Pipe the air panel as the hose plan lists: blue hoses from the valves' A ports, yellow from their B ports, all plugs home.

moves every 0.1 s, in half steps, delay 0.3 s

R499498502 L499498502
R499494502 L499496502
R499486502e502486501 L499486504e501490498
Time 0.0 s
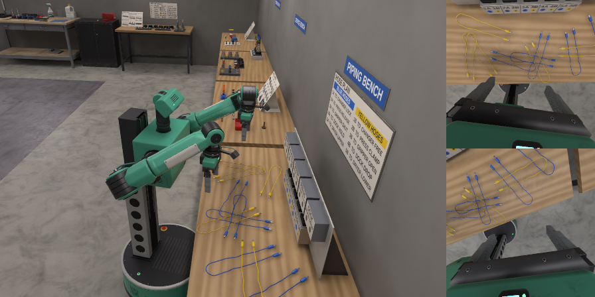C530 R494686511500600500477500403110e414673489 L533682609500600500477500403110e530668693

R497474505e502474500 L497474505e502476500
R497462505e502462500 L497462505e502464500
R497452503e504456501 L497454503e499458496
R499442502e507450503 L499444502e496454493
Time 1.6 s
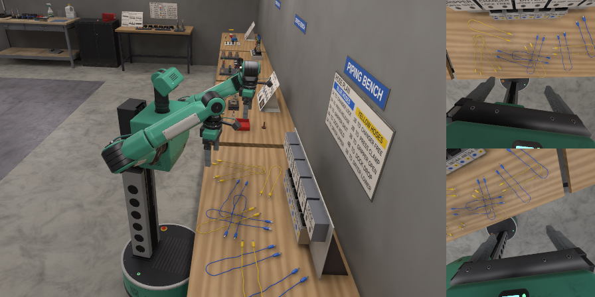C530 R494654511500600500477500403110e414642490 L533651609500600500477500403110e530638692

R497456505e504460499 L497456505e501462496
R499464502e501462498 L499462502e503464497
R499472502e500466498 L499474502e504470501
Re500480498 L499488502e504484501
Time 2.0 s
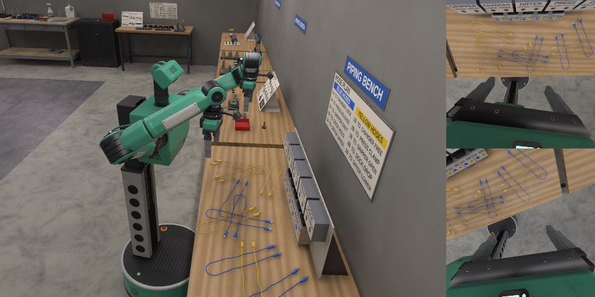C530 R494645511500600500477500403110e414633490 L533642609500600500477500403110e530629692

hold
hold
hold
L497496505
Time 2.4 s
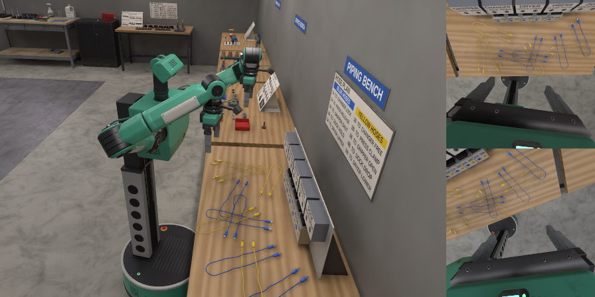C530 R494642511500600500477500403110e413628489 L533638609500600500477500403110e531624693

hold
B500495503
B500484511
R498498499 B500471522
B500459530
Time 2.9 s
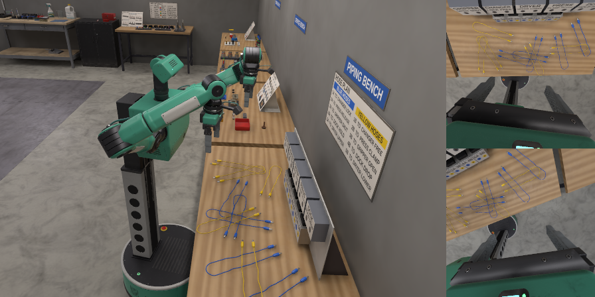C530 R494642511500600500477500403110e414628489 L533638609500600500477500403110e530624693

B500449536
B500445539
B501444540
B501449537
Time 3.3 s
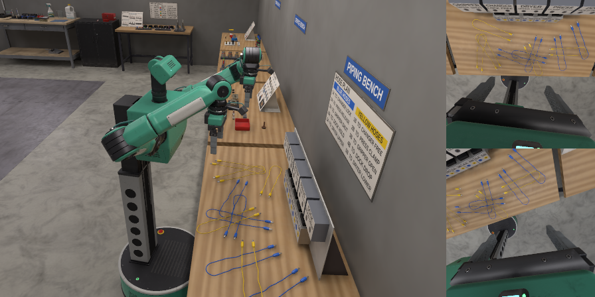C530 R500642505500600500484500401110e423628474 L533638605500600500484500401110e522624686

B500458531
B500469523
B500483513
hold
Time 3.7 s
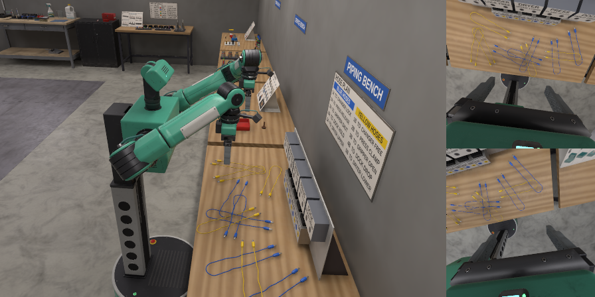C530 R511642491500600501495501400110e437628455 L532638594500600501496501400110e513624677

hold
hold
hold
hold
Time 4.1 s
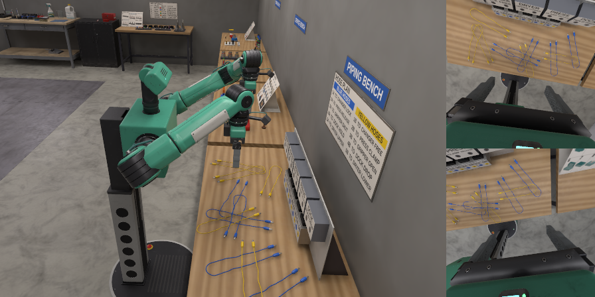C530 R514642490500600500499500400110e440628451 L532638594500600500499500400110e511624676

hold
hold
hold
hold
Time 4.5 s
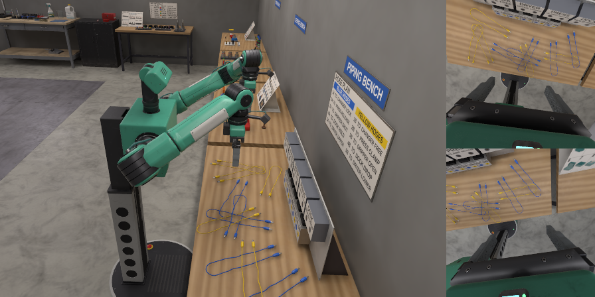C530 R514642489500600500499500400110e440629451 L532638593500600500499500400110e511624675

hold
hold
L496500500
L496502500498500502500
